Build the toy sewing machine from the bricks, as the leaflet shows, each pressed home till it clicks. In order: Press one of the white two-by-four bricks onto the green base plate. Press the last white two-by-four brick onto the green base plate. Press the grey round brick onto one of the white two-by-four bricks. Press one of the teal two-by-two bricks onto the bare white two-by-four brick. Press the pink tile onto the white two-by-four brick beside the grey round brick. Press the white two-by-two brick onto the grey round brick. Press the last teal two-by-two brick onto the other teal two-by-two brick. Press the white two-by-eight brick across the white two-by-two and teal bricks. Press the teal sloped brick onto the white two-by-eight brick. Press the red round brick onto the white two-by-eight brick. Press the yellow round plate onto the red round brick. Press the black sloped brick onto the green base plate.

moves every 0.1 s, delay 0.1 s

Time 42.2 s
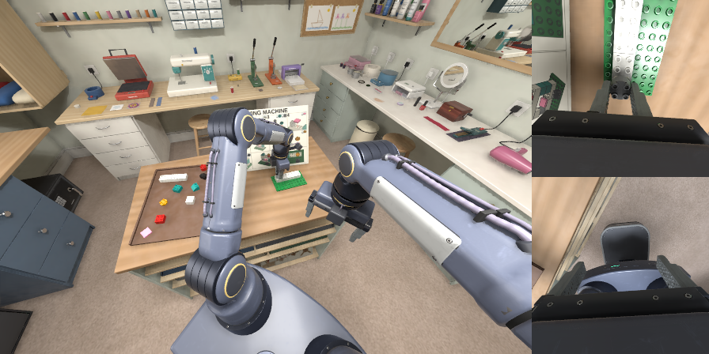C549 R538606303500600500582500443110e550527228 L512659395500600500530500405029e477557341

L499500498501504500500
L499500497501501500500
L501500497500497500500
L502500498500499500500
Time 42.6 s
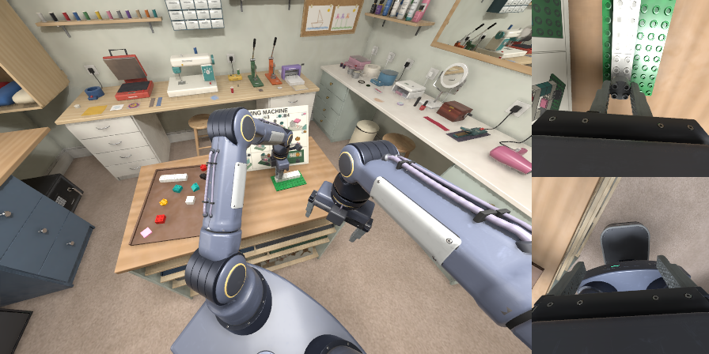C549 R538606303500600500582500443110e550527228 L512659395500600500528500404029e476556341

L502500500500503500500
L500500500500501500500
L498500500500497500500
L498502499500498500500
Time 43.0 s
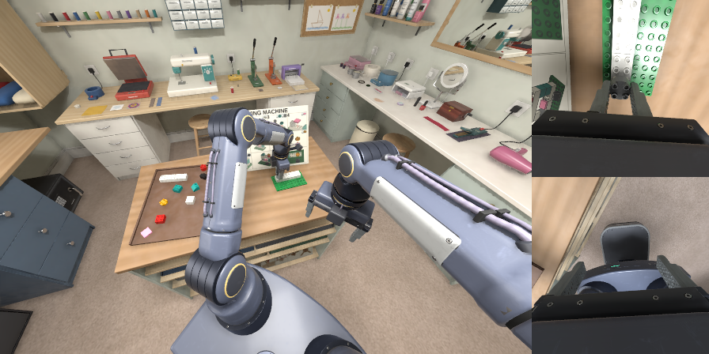C549 R538606303500600500582500443110e550527228 L513659395500600500528500404029e476557341

L500504498500501500500
L500507498
L500510498
hold
